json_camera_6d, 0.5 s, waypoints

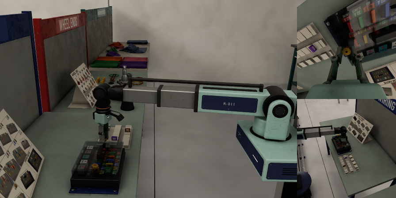R -212 184 1366, -2 95 32, -38 29 -88, 24. Base. Camera 1578, 2 -95 -32
{"arm": {"position": [-0.212, 0.184, 1.366], "rotation": [0.924, 0.141, -0.356, -0.382, 0.291, -0.877], "gripper": 0.024}, "base": [0.000, 0.000, 0.000]}

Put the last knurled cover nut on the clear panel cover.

{"arm": {"position": [-0.212, 0.188, 1.368], "rotation": [0.824, 0.200, -0.530, -0.566, 0.254, -0.784], "gripper": 0.012}, "base": [0.000, 0.000, 0.000]}
